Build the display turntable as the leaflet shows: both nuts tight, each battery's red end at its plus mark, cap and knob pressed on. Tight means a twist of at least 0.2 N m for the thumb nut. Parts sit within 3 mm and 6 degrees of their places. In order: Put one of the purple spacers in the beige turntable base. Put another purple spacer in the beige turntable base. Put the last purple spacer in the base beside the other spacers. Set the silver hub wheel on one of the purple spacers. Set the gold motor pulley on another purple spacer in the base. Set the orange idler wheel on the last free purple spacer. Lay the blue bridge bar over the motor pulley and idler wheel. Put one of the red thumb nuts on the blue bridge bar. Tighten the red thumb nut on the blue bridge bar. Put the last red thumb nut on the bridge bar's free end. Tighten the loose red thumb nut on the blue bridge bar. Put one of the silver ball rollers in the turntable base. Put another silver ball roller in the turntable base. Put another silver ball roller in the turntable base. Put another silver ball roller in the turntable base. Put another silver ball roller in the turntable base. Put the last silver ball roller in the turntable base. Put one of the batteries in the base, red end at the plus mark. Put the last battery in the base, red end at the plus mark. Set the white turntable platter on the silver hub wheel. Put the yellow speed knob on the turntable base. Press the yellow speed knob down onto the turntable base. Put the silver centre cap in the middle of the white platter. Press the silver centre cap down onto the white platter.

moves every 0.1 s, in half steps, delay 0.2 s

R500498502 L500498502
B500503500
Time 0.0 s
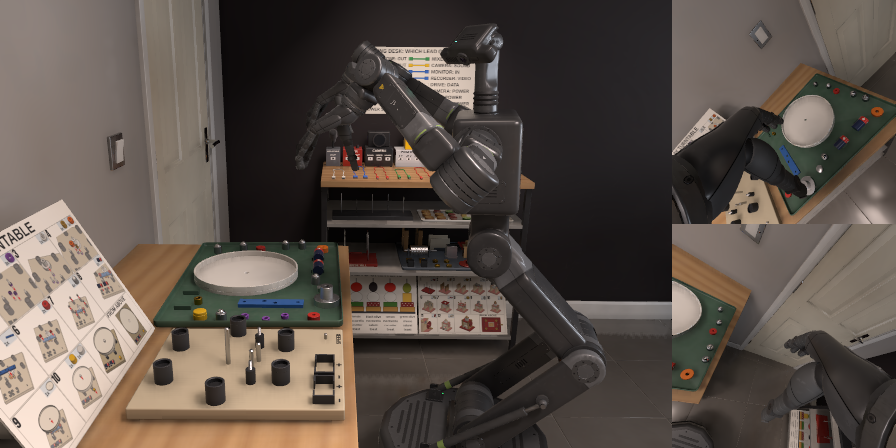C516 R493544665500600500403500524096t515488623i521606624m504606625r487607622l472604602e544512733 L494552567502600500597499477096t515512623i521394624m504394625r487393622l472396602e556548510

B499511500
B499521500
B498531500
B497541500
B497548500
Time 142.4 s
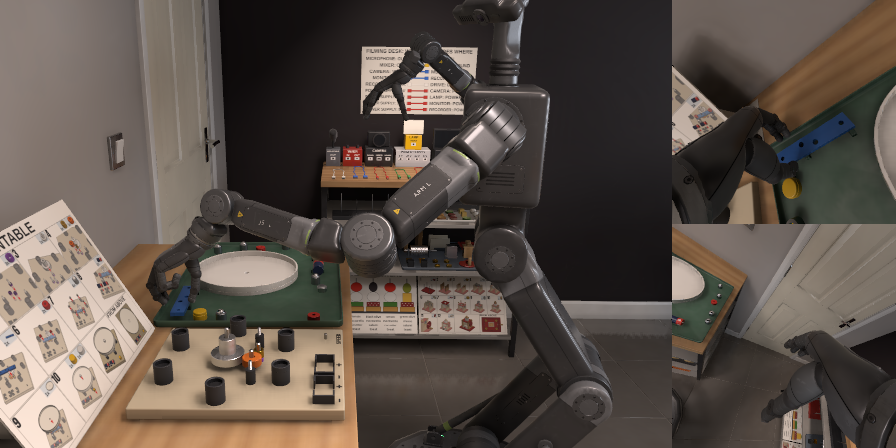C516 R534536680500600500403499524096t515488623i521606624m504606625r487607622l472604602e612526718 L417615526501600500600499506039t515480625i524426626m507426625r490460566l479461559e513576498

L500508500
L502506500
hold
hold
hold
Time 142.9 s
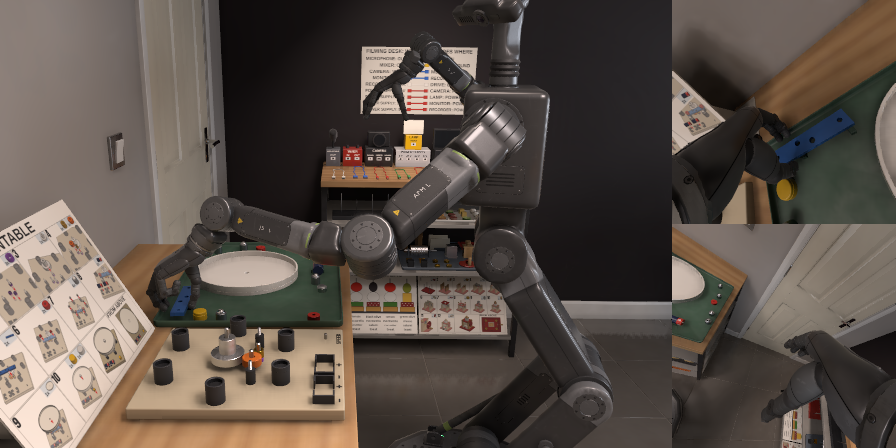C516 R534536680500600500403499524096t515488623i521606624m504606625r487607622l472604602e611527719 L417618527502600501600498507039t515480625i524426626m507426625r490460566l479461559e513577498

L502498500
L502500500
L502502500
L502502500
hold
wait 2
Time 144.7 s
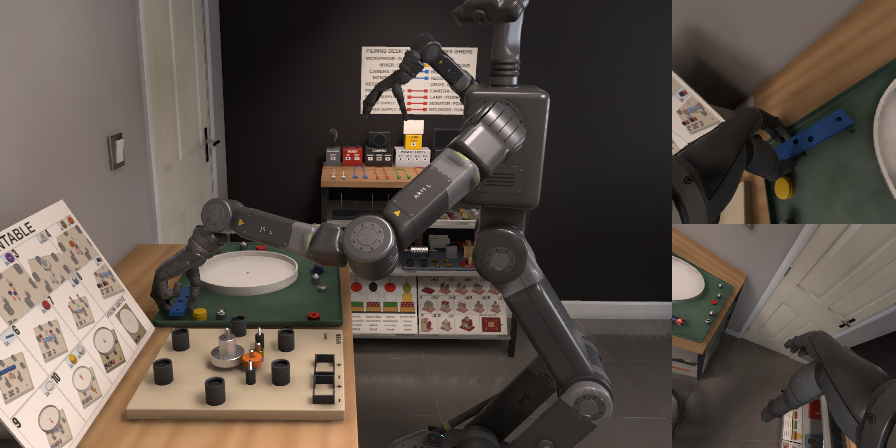C516 R534536680500600500403499524096t515488623i521606624m504606625r487607622l472604602e612527719 L417619527502600501600498507023t515473625i524435626m506435625r490460564l479461558e513577498

Lt502478493r500500497
Lr500500497l500500498
Lr500500497l500500498
hold
Lr500499497l500499498
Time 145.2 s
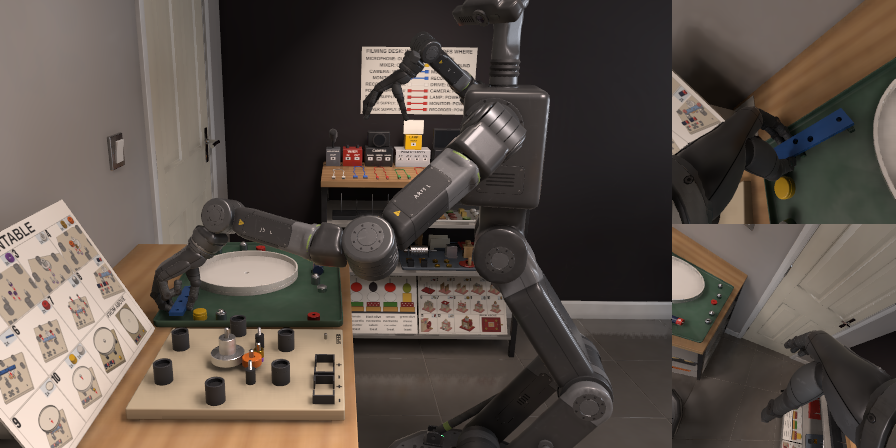C516 R534536680500600500403499524096t515488623i521606624m504606625r487607622l472604602e612527719 L417619527502600501600498507022t515473624i524436626m507435625r490460559l479460554e513577498

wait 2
Lt503478493r500499499l500499499
L502494498
L502488498
L502482498r499499499
L500478500
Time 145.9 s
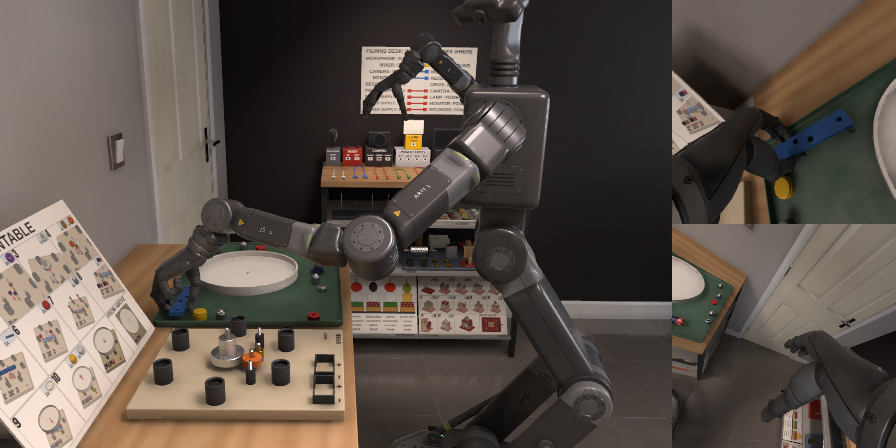C516 R534536680500600500403499524096t515488623i521606624m504606625r487607622l472604602e612527719 L417619527502600501600498507022t515473625i524436626m507435625r490458557l478458551e514577497

L502478500
L502480500
L502480498
L500484500
L500488500
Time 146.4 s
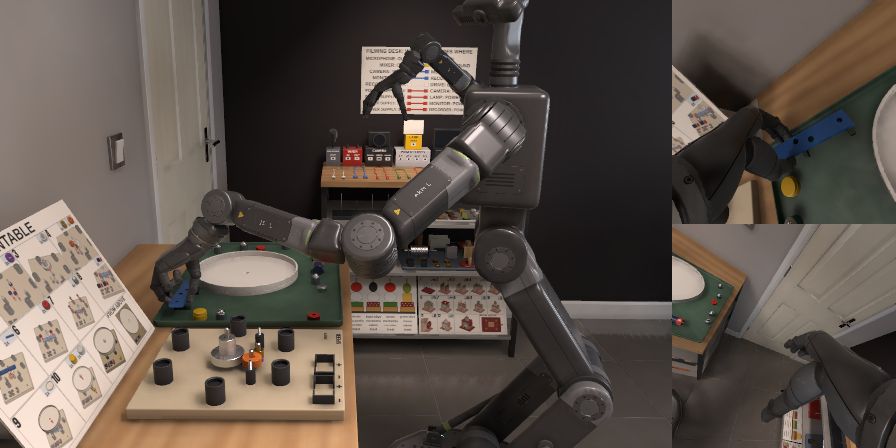C516 R534536680500600500403499524096t515488623i521606624m504606625r487607622l472604602e612527719 L417614527502600501600498507022t515473625i524436626m507435625r490458556l478458551e513576497

L500494500
hold
hold
hold
L506490497
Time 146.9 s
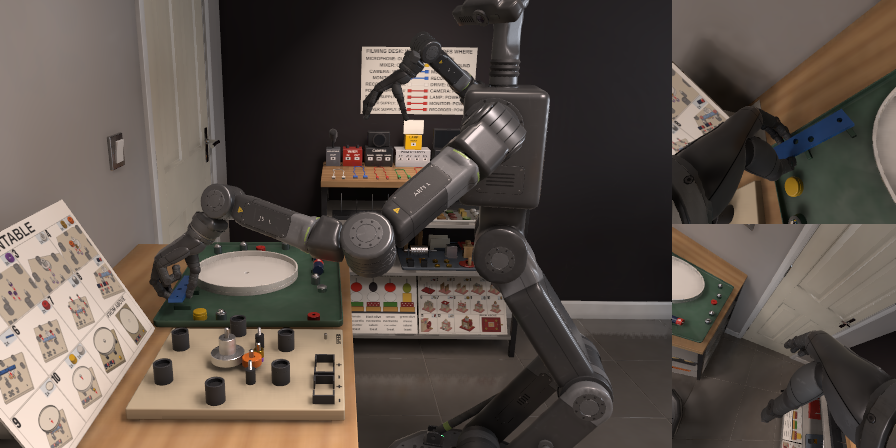C516 R534536680500600500403499524096t515488623i521606624m504606625r487607622l472604602e612527719 L417612527502600501600498507022t515473625i524436626m507435625r490458556l478458551e513575497

L511478494
L518462488502500500500
L524452485504502501500
L530448476504502501500
L534452465504502499500
L540464452
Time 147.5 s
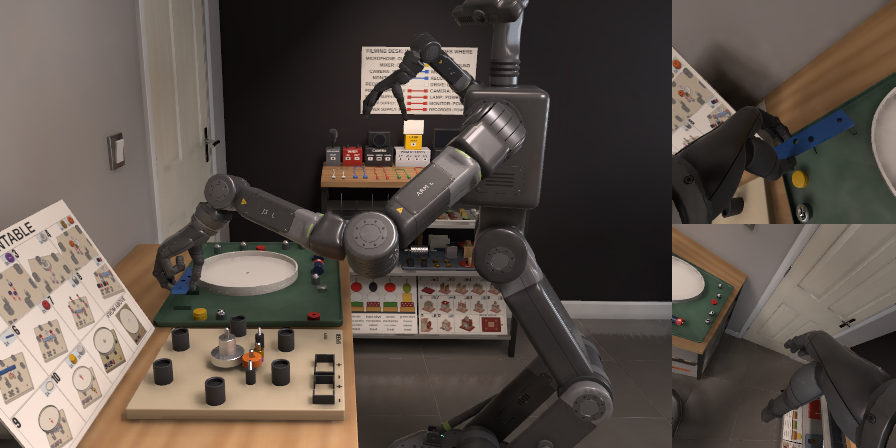C516 R534536680500600500403500524096t515488623i521606624m504606625r487607622l472604602e612527719 L421604524501600502600499506022t515473625i524436626m507435625r490458556l478458551e515574491

L548476438
L552488429
L554494427e558480430
L556498427
L555496425502500500500
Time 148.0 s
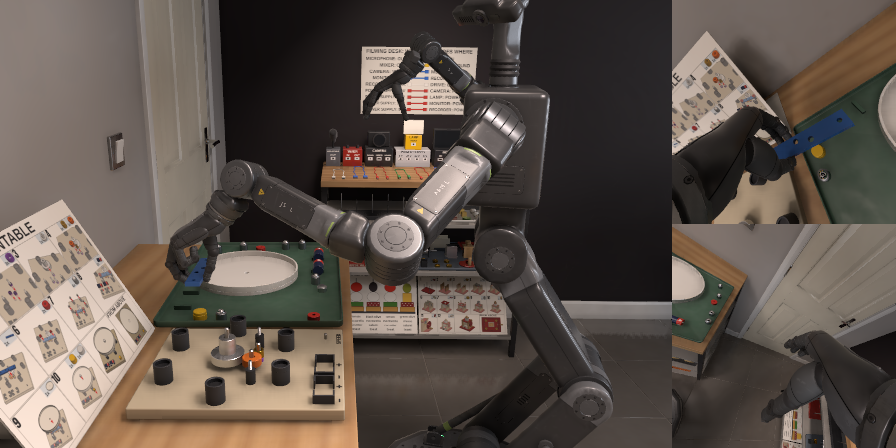C516 R534536680500600500403499524096t515488623i521606624m504606625r487607622l472604602e612527719 L433597510501600503600499505022t515473625i524436626m507435625r490458556l478458551e527570475

L552496421
L552496419
L553494423
L554492429t504478493r500499500
L552492431e567464465
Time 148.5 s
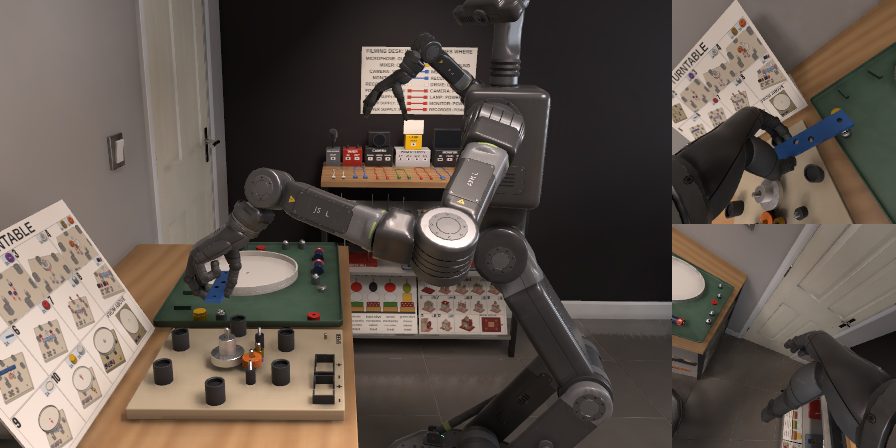C516 R534536680500600500403499524096t515488623i521606624m504606625r487607622l472604602e612527719 L447597489501600504600499505022t515473625i524436626m507435625r490458556l478458551e545560458

L550496430
L546502428
L542506429
L531510435
L520518445
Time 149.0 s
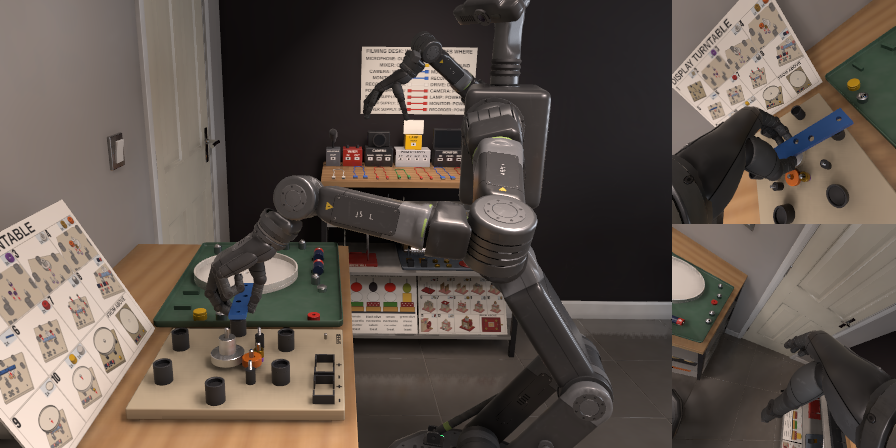C516 R534536680499600500403499524096t515488623i521606624m504606625r487607622l472604602e612526718 L460596471500600505600499505022t516473625i524436626m507435625r490457556l478458551e561559454

L513524461
L508530478
L503530493
L500528498
L500522500
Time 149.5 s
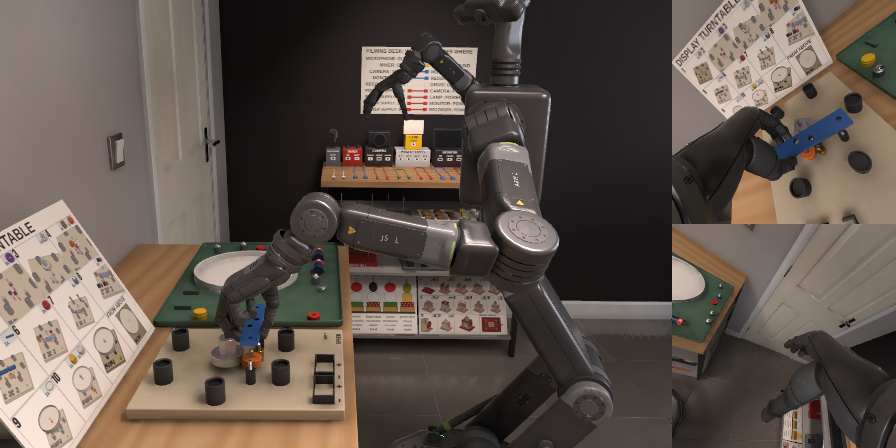C516 R534536680499600500403499524096t515488623i521606624m504606625r487607622l472604602e612526718 L465602460501600505600499505022t516473625i524436626m507435625r490457556l478458551e565564455

L498516498
L498510500
L498506500
hold
Lt501478493m499509497
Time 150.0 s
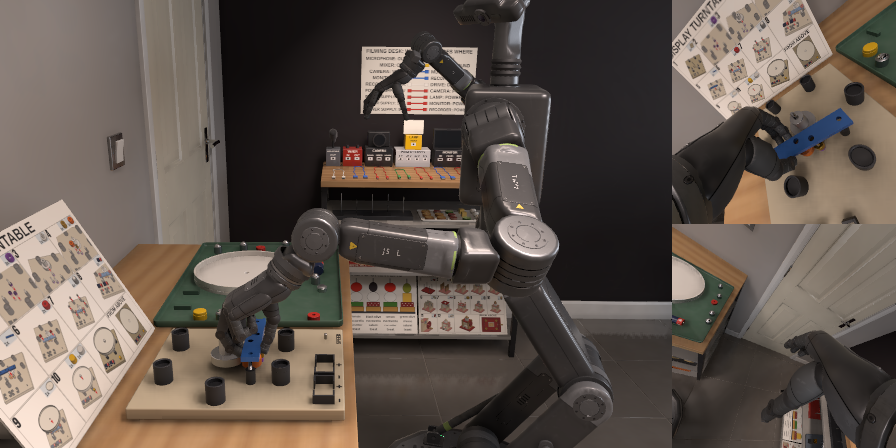C516 R534536680499600501403499524096t515488623i521606624m504606625r487607622l472604602e612526718 L465607460501600504600499505022t516473625i524436626m507435625r490457556l478458551e566565456

hold
hold
hold
L498500502
L497500505
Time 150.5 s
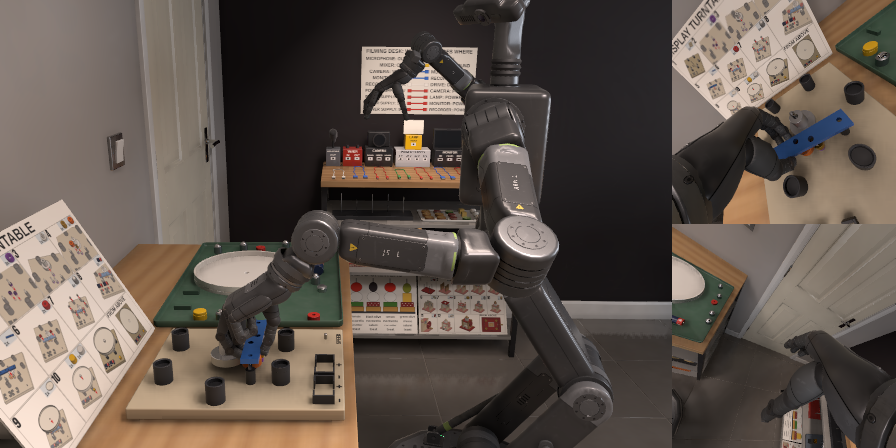C516 R534536680499600500403499524096t515488623i521606624m504606625r487607622l472604602e612526718 L465607459501600504600499505022t515473624i524436626m506435625r490457556l478458551e566565456

hold
hold
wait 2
L498498500500502500500
hold
L496500501500502502500
